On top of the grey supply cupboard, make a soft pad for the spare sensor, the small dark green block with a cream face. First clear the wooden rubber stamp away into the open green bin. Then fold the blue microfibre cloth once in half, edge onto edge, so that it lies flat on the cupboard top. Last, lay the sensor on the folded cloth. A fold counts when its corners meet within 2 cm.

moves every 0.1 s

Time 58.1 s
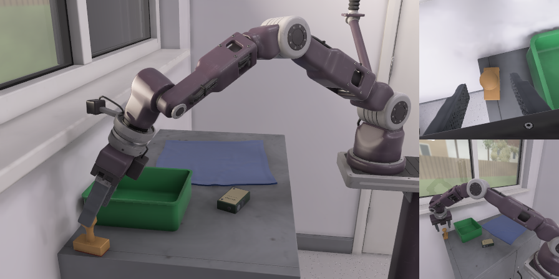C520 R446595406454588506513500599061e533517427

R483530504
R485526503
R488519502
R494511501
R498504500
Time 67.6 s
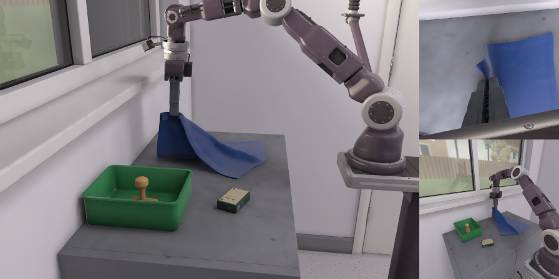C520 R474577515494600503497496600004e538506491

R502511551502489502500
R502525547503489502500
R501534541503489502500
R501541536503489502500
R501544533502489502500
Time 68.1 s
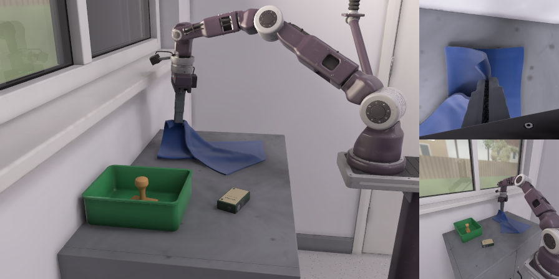C520 R475592536490599505479493597004e537516503

R501543528502490502500
R500541524502491502500
R500533516
R500523511501498501500e501514510
R500512506
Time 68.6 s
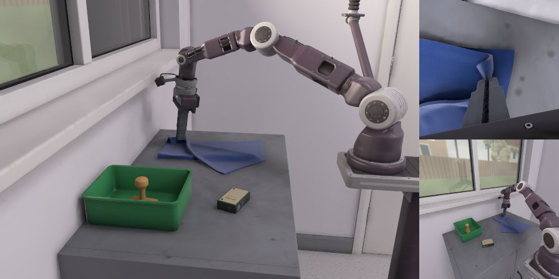C520 R475608546488599505469491595004e536526511

hold
hold
hold
R499500499500500500526
hold
R500500500
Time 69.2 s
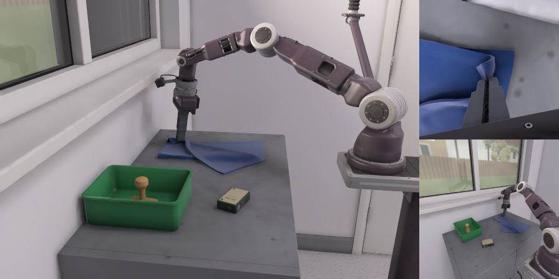C520 R475609546487599506470491595004e536527512

hold
hold
hold
R500498500
R501489499
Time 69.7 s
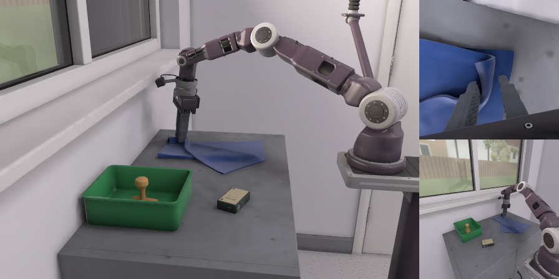C520 R475608546487599506469491595030e537527512

R503480497
R507476492500502500500
R511480485499504499500
R516487475498510498500
R520494466498515498500
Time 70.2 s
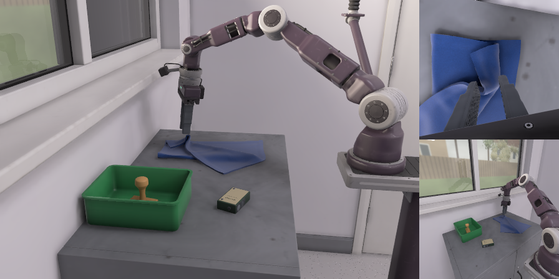C520 R480599538489599506478492597030e541516508

R522498462498518497500
R524501462497519497500
R523502462496519497500
R523503462497518497500
R522503461497518497500
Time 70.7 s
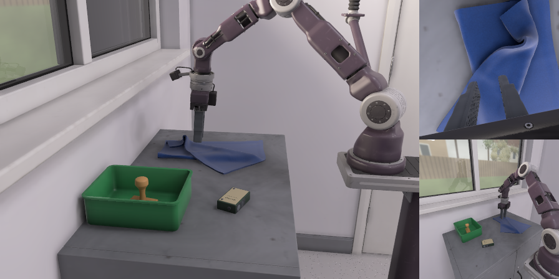C520 R492600519494600505510496599030e545502497

R522503461497518497500
R522503461497518497500
R522503461497518497500
R520503464497517497500
R517502470497515497500
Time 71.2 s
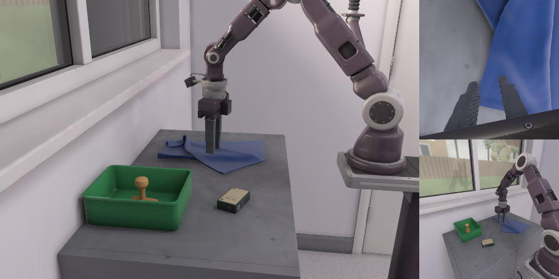C520 R502601501499600502539499592030e548494485

R510501481498509498500
hold
hold
R500500500499500500500
hold
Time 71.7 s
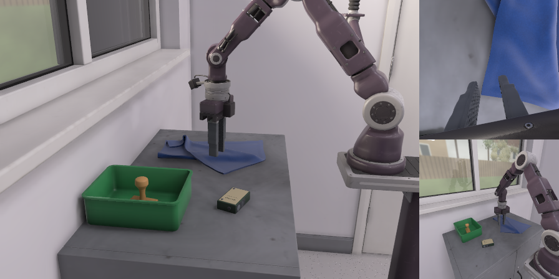C520 R504601498500600500544500590030e548493482

hold
R502507503
R504518507
R505524508
R504525506
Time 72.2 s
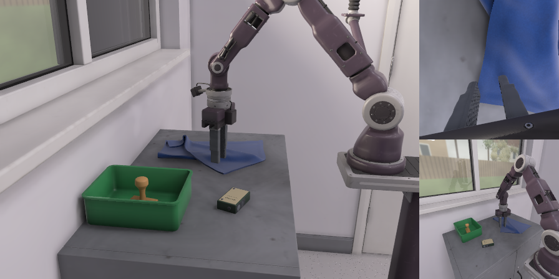C520 R505608500500600500544500590030e546495484

R502520503
R501515501500500500492
R501510501
R501504502500500500484
R501502504
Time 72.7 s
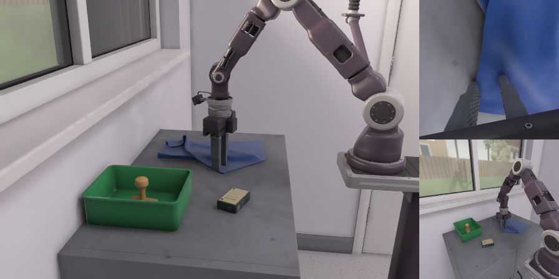C520 R506613501500600500544500590019e543498486

R502503504500500500490
R502503503500500500493
R502502504500500500493
R502502504500500500491
R502503504500500500490
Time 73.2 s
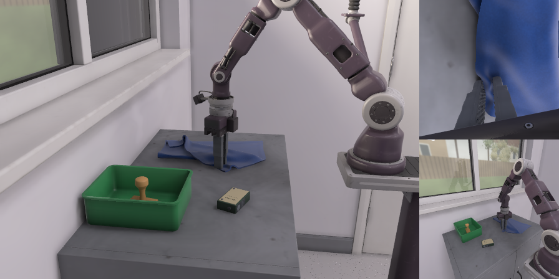C520 R507613503500600500544500590007e544498487

R502503503500500500493
hold
R501503500501500500495
R500503500
hold
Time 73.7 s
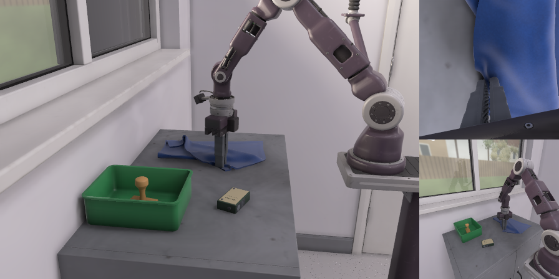C520 R507613504500600500544500590005e544498487

hold
hold
R504488505499500500490
R507473512499499500500
R510459519e529481508
R512454523500498499500e532481507
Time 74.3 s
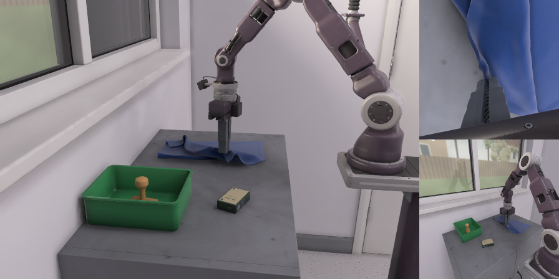C520 R510602509499600500543500590004e550494488

R515453526
R518455530500498499500
R521462537500498500500
R524473542
R525493544500498499500
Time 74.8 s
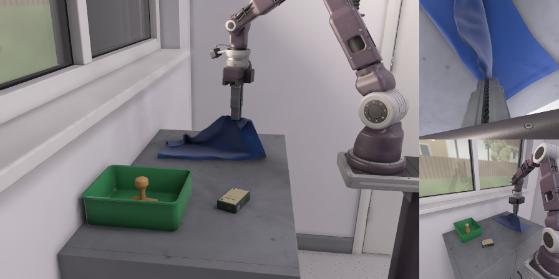C520 R520584526499600499541501591004e564488493

R525512544
R523529541501498499500
R520539536
R517543529501498500500
R514543524
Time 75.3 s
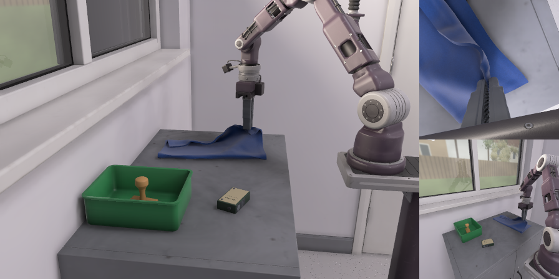C520 R529600544501600499538501593004e563495506

R510535517
R507526512
R503513506
hold
hold
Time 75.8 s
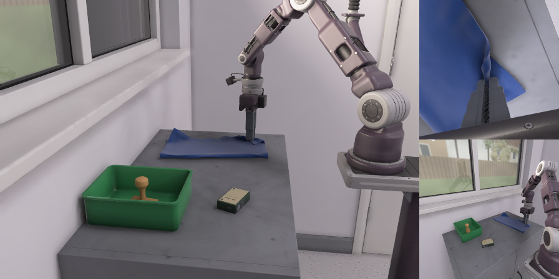C520 R532609548500600500538500593004e561501512

R500500500
hold
hold
hold
R500500500500499500526
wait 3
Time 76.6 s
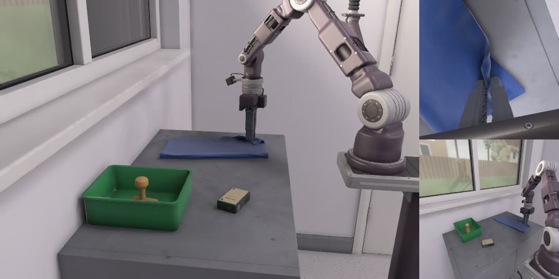C520 R532609548500600500537500593019e561501512

hold
hold
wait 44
R500494500
R500484500
R499477496500499500500
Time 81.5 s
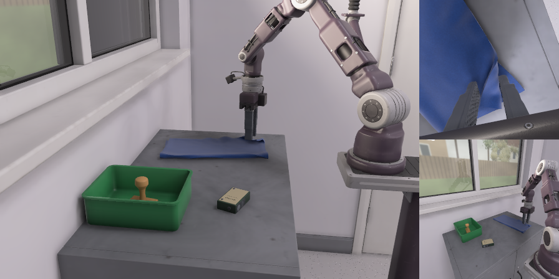C520 R532606548500600500537500593030e562499511

R498476487500497500500
R495481475500492500505
R493489463500486500500
R492495455500481500511
R491499452499479500500
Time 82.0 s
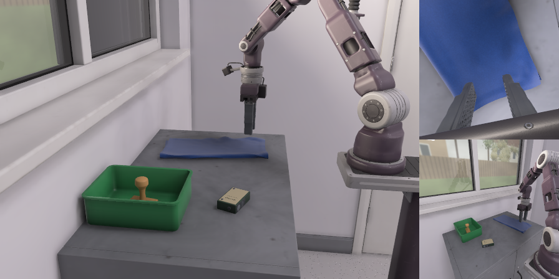C520 R529598535500600501520499598041e564491501

R491501452499479500506e501490482
R491502452499480500500
R491501452499480500506
R491501453499479500500
R491501452499479500506
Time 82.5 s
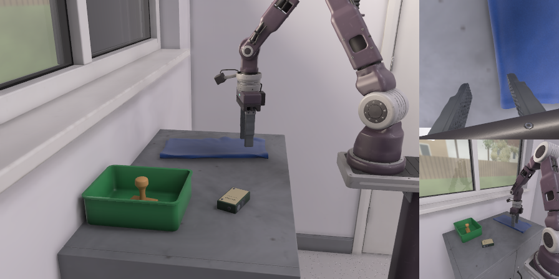C520 R525599511500600501485499599053e564487491

R491501452499480500500
R491501452499480500505
R491502453499480500500
R491502453499479500506
R491501453499479500500
